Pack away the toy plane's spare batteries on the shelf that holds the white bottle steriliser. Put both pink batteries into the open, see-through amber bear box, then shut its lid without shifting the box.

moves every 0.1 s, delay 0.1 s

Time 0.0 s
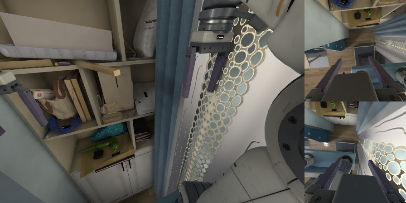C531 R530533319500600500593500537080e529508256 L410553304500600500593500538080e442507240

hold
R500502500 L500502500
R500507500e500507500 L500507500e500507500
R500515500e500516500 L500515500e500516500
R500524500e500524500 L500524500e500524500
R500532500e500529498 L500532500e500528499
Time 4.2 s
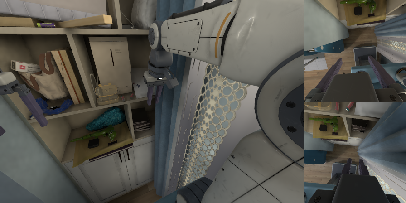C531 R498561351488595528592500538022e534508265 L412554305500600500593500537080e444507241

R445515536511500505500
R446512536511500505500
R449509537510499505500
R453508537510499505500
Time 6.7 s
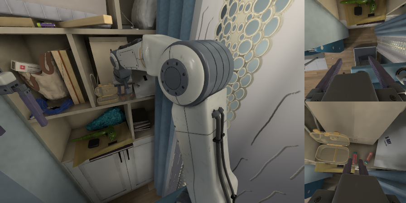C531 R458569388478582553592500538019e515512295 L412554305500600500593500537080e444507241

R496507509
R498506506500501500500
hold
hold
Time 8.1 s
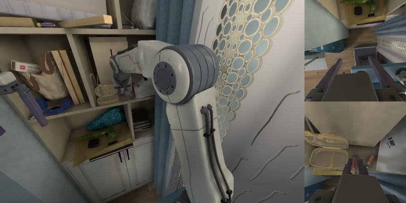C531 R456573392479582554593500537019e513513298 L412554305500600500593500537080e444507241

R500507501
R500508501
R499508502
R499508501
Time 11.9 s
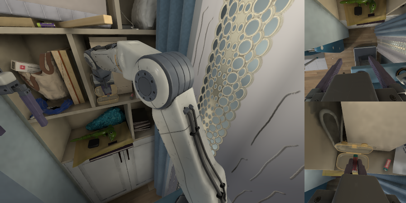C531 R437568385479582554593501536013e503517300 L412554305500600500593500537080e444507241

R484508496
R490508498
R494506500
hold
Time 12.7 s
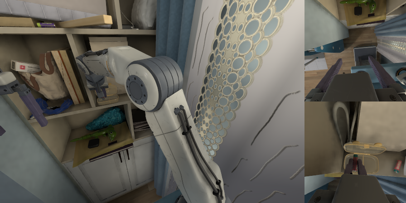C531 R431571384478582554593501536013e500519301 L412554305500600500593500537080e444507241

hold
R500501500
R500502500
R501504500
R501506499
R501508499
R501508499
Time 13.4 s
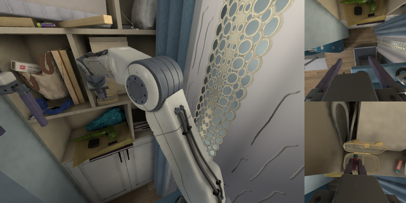C531 R431572384478582554593501536013e500519301 L412554305500600500593500537080e444507241

R500508500
R500508500
R500508500
R500508500
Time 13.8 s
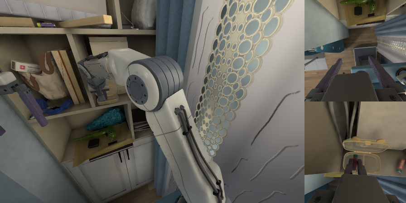C531 R431575384478582554593501536013e500518301 L412554305500600500593500537080e444507241

R500507500
R500506500
R500505500
hold
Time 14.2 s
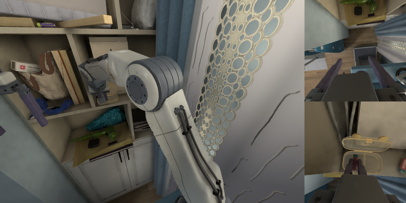C531 R431577384478582554593501536013e500519301 L412554305500600500593500537080e444507241

hold
hold
hold
R500500500500500500515
R500500500500500500508
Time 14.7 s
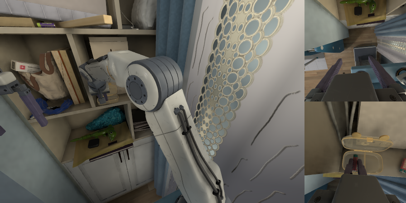C531 R431578384478582554593501536013e500519301 L412554305500600500593500537080e444507241

R500500500500500500495
hold
hold
hold
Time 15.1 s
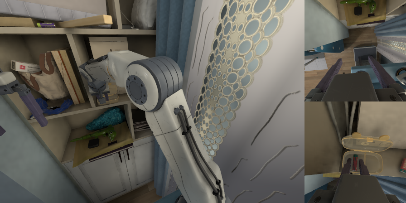C531 R431578384478582554593501536023e500519301 L412554305500600500593500537080e444507241

hold
R500500500500500500497
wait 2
R500498500
R501495499500501500500
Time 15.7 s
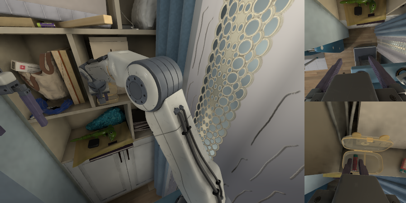C531 R431578384478582554593501536020e500519301 L412554305500600500593500537080e444507241

R501491499500502500500
R501487499500504500500
R502482498500505500500
R504479497500506500500
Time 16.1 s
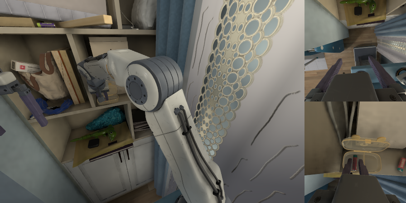C531 R431575384480582554594501534020e500519301 L412554305500600500593500537080e444507241

R510478498500507500500
R516479501500509500500
R524483506500509500500
R530488509500510500500
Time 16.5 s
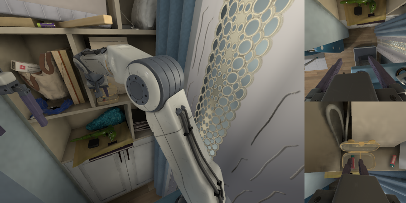C531 R434569383484582556596501527020e500518300 L412554305500600500593500537080e444507241

R535494512500510500500
R536498513500511500500
R537500514500511500500
R537501515500511500500
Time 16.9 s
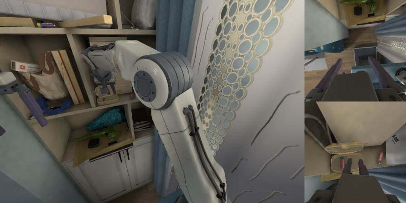C531 R445567387490582557599501516020e504516299 L412554305500600500593500537080e444507241

R537502516500511500500
R536503516500511500500
R534504516500510500500
R531505515500510500500
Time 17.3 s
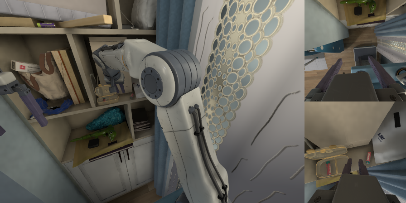C531 R456567392496582558600501505020e507515300 L412554305500600500593500537080e444507241

R528507514500509500500
R524508513500508499500
R519510511500507499500
R514511510500506500500
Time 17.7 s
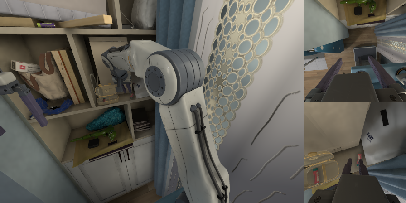C531 R464569396502582558600501495020e509515301 L412554305500600500593500537080e444507241

R509510507500504500500
R505508504500503500500
R503505502
hold
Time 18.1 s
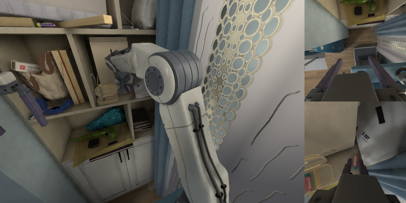C531 R467572398505582558600501491020e509516303 L412554305500600500593500537080e444507241

hold
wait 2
R500501500
R500502500
R500504500
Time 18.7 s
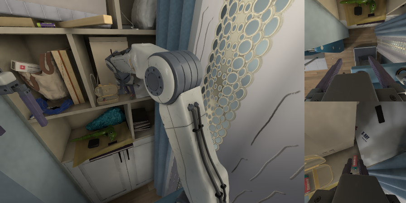C531 R468573398505582558600501490020e509516303 L412554305500600500593500537080e444507241

R500505501
R500506501
R500507502
R500508502
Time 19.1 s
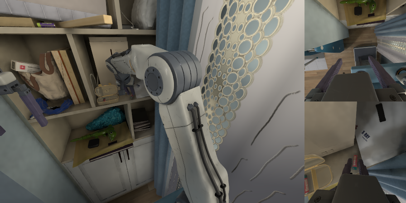C531 R468574398505582558600501490020e508516303 L412554305500600500593500537080e444507241

R501508501
R501508501
R501507501
R500506501
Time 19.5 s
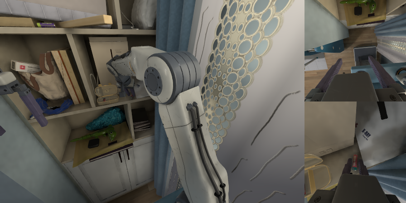C531 R468577399505582558600501490020e508516304 L412554305500600500593500537080e444507241

hold
hold
hold
hold
R500500500500500500495
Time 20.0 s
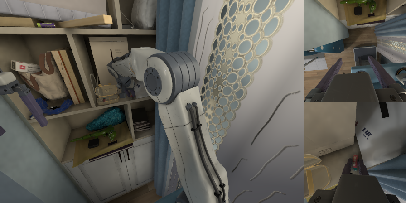C531 R468578399505582558600501490020e508517304 L412554305500600500593500537080e444507241

hold
R500500500500500500495
hold
hold
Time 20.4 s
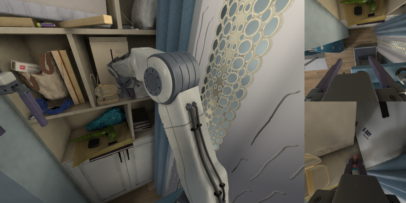C531 R468578399505582558600501490014e508517304 L412554305500600500593500537080e444507241

hold
R500500500500500500496
hold
R500500500500500500505
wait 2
R500499499
R500496499500498500500
R500492498500497500500
R499487498500495500500
R498483497500493500500
R497480495500491500500
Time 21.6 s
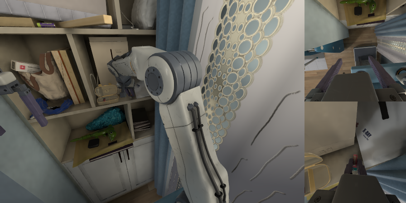C531 R468576399504582558600501493013e509516303 L412554305500600500593500537080e444507241

R492479493500490500500
R486480490500489500500
R479484488500488500500
R474488487500488500500
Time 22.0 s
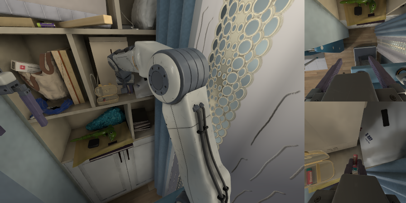C531 R466571397498582558600501503013e510515301 L411554305500600500593500537080e444507241

R471493486500487500500
R468497487500487500500
R468500488500487501500
R470502489500487501500
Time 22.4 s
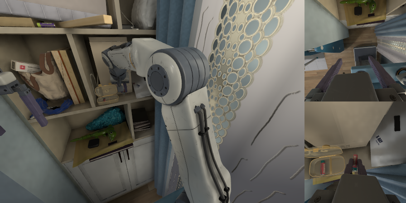C531 R457568393490582557599500516013e510515299 L412554305500600500593500537080e444507241

R472503490500488501500
R475504491500489500500
R478506494500491500500
R482508496500492500500
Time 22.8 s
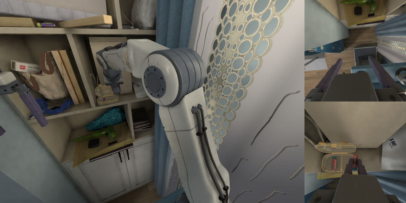C531 R449568390483582555596501529013e508515299 L412554305500600500593500537080e444507241

R488508499500494500500
R493507500
R496504500
R499502500500499500500
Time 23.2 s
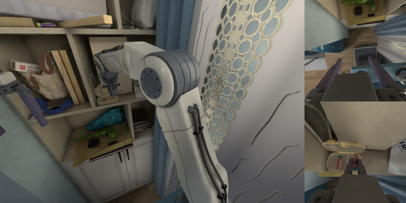C531 R444571389479582554593501535013e507516300 L412554305500600500593500537080e444507241

hold
R500500500
R500500500
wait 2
R500501500
R500502500
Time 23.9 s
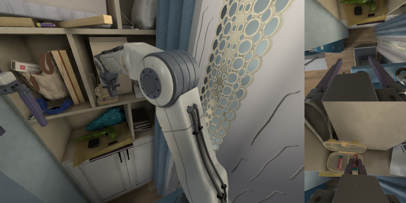C531 R443571389478582554593501536013e506516300 L412554305500600500593500537080e444507241

R500504500
R500506501
R501507501
R501508501
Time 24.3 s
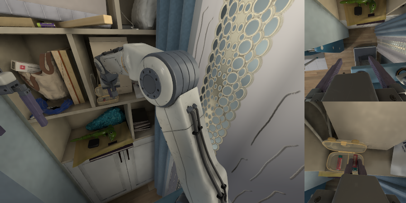C531 R443573389478582554593501536013e506516300 L412554305500600500593500537080e444507241

R501508500
R501508500
R500508500
R500507500
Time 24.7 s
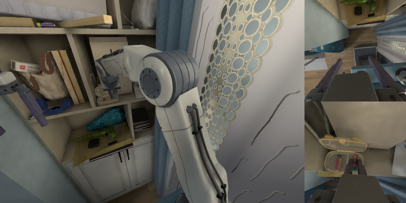C531 R444575389478582554593501536013e506516301 L412554305500600500593500537080e444507241

R501507500
R501506500
hold
hold
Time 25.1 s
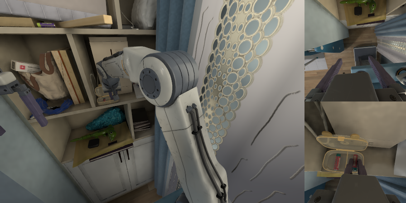C531 R444577389478582554593501536013e506516301 L412554305500600500593500537080e444507241

hold
hold
R500500499500500500514
R500500499500500500505
hold
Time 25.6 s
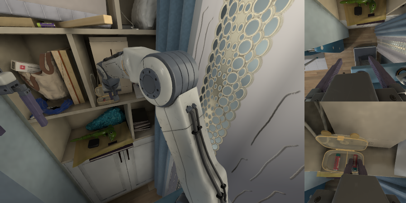C531 R444578389478582554593501536026e506516301 L412554305500600500593500537080e444507241

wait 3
R499497500
R499494500
R498489500
R499486500
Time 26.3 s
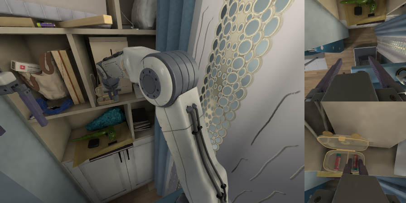C531 R444577389478582554593501536018e506516301 L412554305500600500593500537080e444507241

R499483500
R500483499
R500485499
R500488499
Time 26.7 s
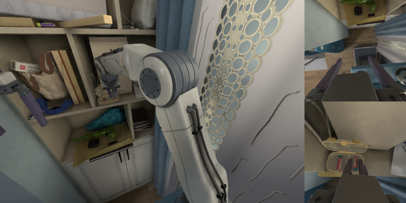C531 R443572389478582554593501536018e506516300 L412554305500600500593500537080e444507241

R500492500
hold
hold
hold
